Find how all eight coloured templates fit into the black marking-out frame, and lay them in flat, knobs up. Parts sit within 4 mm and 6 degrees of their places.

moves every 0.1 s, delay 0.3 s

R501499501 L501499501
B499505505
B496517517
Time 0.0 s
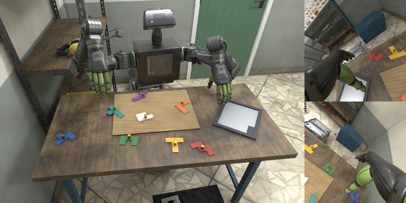C540 R446626431500600500523500403096t515488623i521606624m504606625r487607622l472604602e405638481 L565650443500600500478500598096t515512623i521394624m504394625r487393622l472396602e601655503

B492533532
B488544543
B487548546
L501499503 B489543542
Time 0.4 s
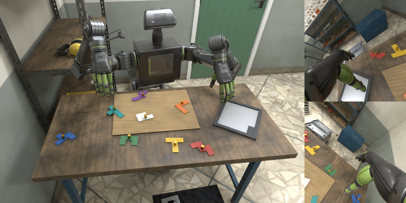C540 R453627430501600500526500403096t515488623i521606624m504606625r487607622l472604602e409638480 L571650447501600501475500597096t515512623i521394624m504394625r487393622l472396602e605654507

B492532531
B496516515
hold
hold
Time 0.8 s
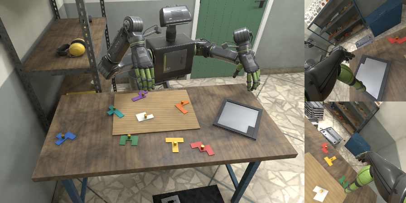C540 R492625437499600499539500408096t515488623i521606624m504606625r487607622l472604602e438638479 L607650469499600500462500593096t515512623i521394624m504394625r487393622l472396602e629655531

hold
hold
hold
R502497504
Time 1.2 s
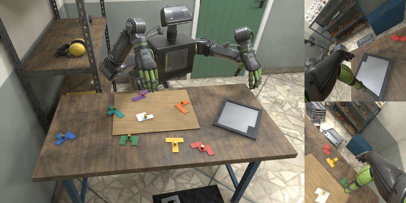C540 R492626436500600500540500408096t515488623i521606624m504606625r487607622l472604602e443639479 L607650469500600500462500592096t515512623i521394624m504394625r487393622l472396602e633654535

hold
hold
hold
hold
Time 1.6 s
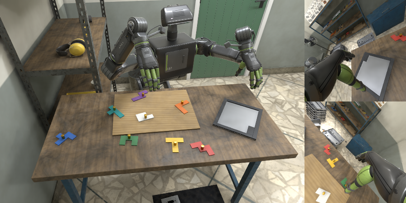C540 R494625437500600500540500408096t515488623i521606624m504606625r487607622l472604602e444638479 L608650470500600500461500592096t515512623i521394624m504394625r487393622l472396602e634655536

hold
Ri501500500m501500500r500484501l500495502
Ri502500500r500456492l502471507
Ri502500500m502500500r502438465l506442491
Rr503454448l507442463
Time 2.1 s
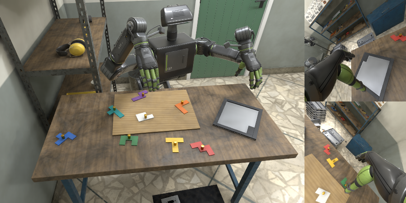C540 R493626437500600500540500408096t515488623i521606624m504606625r487606622l472604602e444638479 L608650470500600500461500592096t515512623i521394624m504394625r487393622l472396602e633654535

Rl505469455
Rl501494468
hold
Rt500503501i500496501m500496500r500500496l500500495
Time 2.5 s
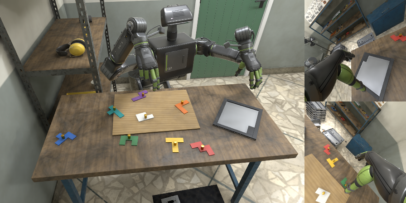C540 R493626437500600500540500408096t515488623i523606624m506606625r490540579l479539581e444638479 L608650470500600500461500592096t515512623i521394624m504394625r487393622l472396602e633654535

R496501501500503500500t500512501i500485501m500488500 L500491502
R489505501500507500500m500488500e486500507 L500481502e499482502
R475511499500514500500t500512500i501489500m500488500e473500515 L500464501e498461507
R461517498499522500500t500511500i501489500m500488500e465501521 L500449502e495444512
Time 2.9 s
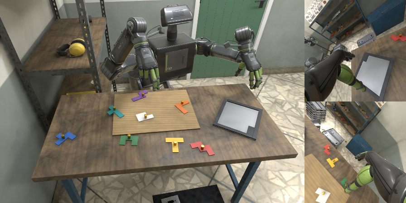C540 R493626437500600500539500408096t515489624i523602625m506604625r490540568l479539560e444638479 L608650470500600500461500592096t515512623i521394624m504394625r487393622l472396602e633654535

R451522497500528500500t500513500i500488500m500488500e462504524 L500439502e487436515
R446526496500531500500t500513500i500489500m500488500e467510522 L500436502e479436516
R445528495500532500500t500511500i500488500m500488500e473516518 L501441502e473445513
R445528495500533500500t500510500i500493500m500488500e477517516 L501447501e469458507
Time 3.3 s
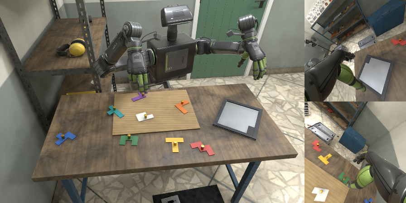C540 R481632436500600500515500401065t515506624i524584626m506587625r490540567l478539559e433639485 L608633470500600501461499592096t515512623i521394624m504394625r487393622l472396602e632639538

R445527495500533500500t500509500i500494500m500495500e480517515 L501462501499500501500
R445527495500533501500t500503500i500497500m500496500e482512516 L501476501
R445527495500533501500t500503500e484507517 L502488501
R445526496500533501500t500506499i499495499m500495499r500501499e486507516
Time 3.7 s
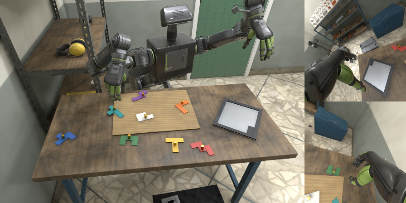C540 R457644433501600500467500405037t515520624i524572626m506572625r490540567l478539559e421644493 L608609470500600501461499592096t515512623i521394624m504394625r487393622l472396602e621616543

R444526496500532500500t500502500i500499500m500499500e490507511
R444527495500533500500e494507506
R445527495500533501500e497506503
R444527496500533501500i500501500
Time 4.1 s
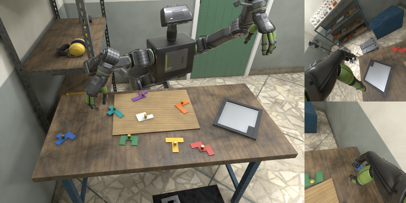C540 R432657431500600500426500432027t515526624i523567625m506568625r490540566l478539559e414649500 L608605470500600500461499592096t515512623i521394624m504394625r487393622l472396602e616611543

R444526496500532501500 L501499502
R445527495500532501500
R450528495500530501500
R454531495500528501500
